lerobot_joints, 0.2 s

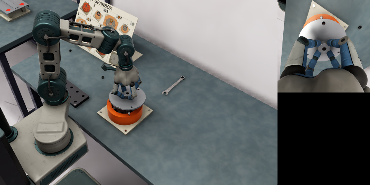R joints -45 85 0 119 -1 60 -23, 414 -81 995, 1 0 -100, 96 -28 1, 32, tips 0 -25 156, 26 0 157, 0 27 157, -25 0 157. Torso joints 590. Base. Camera -242 -740 1966, 52 46 -72, 67 -74 0
{"j1.pos": -44.6, "j2.pos": 85.0, "j3.pos": 0.0, "j4.pos": 118.8, "j5.pos": -0.6, "j6.pos": 60.4, "j7.pos": -23.4, "grip.pos": 20, "thumb_x.pos": 0.0, "thumb_y.pos": -24.7, "thumb_z.pos": 156.2, "index_x.pos": 26.2, "index_y.pos": 0.0, "index_z.pos": 157.2, "middle_x.pos": 0.0, "middle_y.pos": 26.8, "middle_z.pos": 157.2, "ring_x.pos": -25.1, "ring_y.pos": 0.0, "ring_z.pos": 156.9, "t1.pos": 589.5, "forward.pos": 0.0, "left.pos": 0.0, "turn_left.pos": 0.0}

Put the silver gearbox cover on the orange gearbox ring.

{"j1.pos": -45.5, "j2.pos": 85.7, "j3.pos": -0.4, "j4.pos": 121.5, "j5.pos": -0.1, "j6.pos": 59.1, "j7.pos": -25.1, "grip.pos": 11, "thumb_x.pos": 0.0, "thumb_y.pos": -7.6, "thumb_z.pos": 147.8, "index_x.pos": -3.8, "index_y.pos": -2.0, "index_z.pos": 141.2, "middle_x.pos": 0.0, "middle_y.pos": -2.2, "middle_z.pos": 141.2, "ring_x.pos": 3.9, "ring_y.pos": -2.0, "ring_z.pos": 140.9, "t1.pos": 589.7, "forward.pos": 0.1, "left.pos": 0.0, "turn_left.pos": 0.0}
